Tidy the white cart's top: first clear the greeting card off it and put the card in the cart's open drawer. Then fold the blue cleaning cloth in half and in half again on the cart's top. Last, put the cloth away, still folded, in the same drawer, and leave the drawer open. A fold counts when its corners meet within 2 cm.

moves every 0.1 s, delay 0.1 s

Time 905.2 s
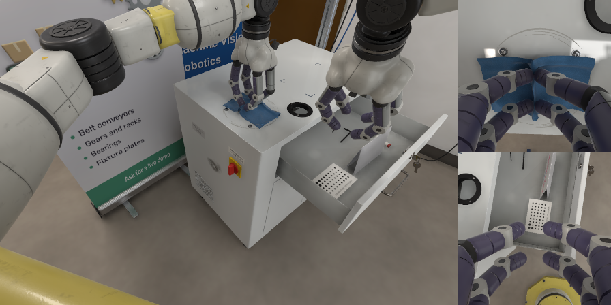C546 R581599375525593528575500433028t529473735i529526734m471527735r471473735e631476269 L520625441500600500564500423000t530511734i529486734m471487734r471512734e428552368

L498467503
L498468503
L496470505
L493474508
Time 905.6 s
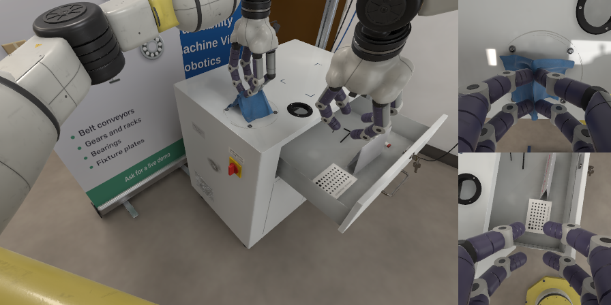C546 R581599375525593528575500433028t529473735i529526734m471527735r471473735e631476269 L519611442501600500564500423000t530511734i529486734m471487734r471512734e430545367

L488478513500501501500
L486483516
L485489518500501500500
L486494517
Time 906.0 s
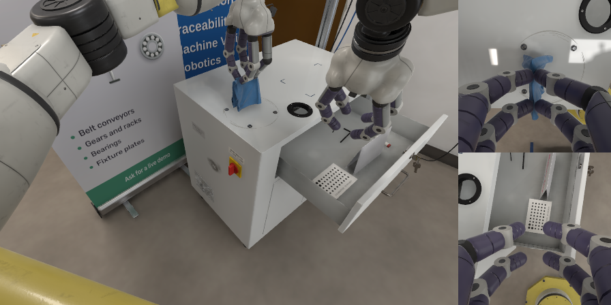C546 R581599375525593528575500433028t529473735i529526734m471527735r471473735e631476269 L515602447500600500563499423000t530511734i529486734m471487734r471512734e433540366

L489497512501501501500
L494497508
L498498504
hold
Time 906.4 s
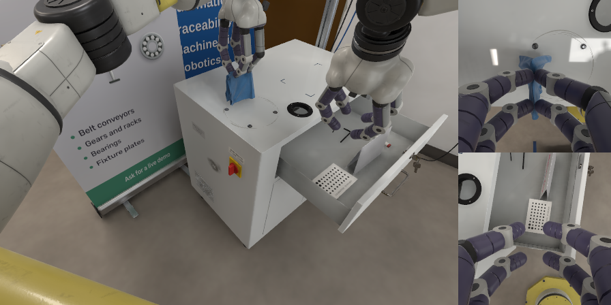C546 R581599375525593528575500433028t529473735i529526734m471527735r471473735e631476268 L510600453501600499562499422000t530511734i529486734m471487734r471512734e436539365

hold
hold
hold
hold
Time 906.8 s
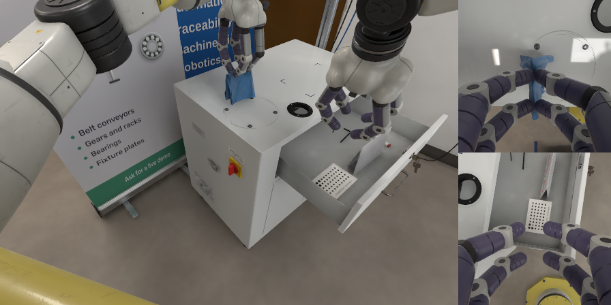C546 R581599375525593528575500433028t529473735i529526734m471527735r471473735e631476268 L510599453500600500562500422000t530511734i529486734m471487734r471512734e436538365

hold
hold
hold
hold
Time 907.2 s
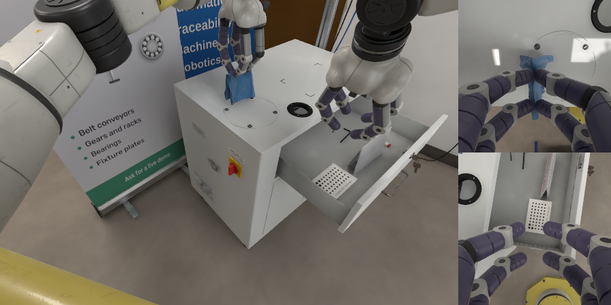C546 R581599375525593528575500433028t529473735i529526734m471527735r471473735e631476268 L510599453500600500562500422000t530511734i529486734m471487734r471512734e436538365

hold
hold
hold
hold
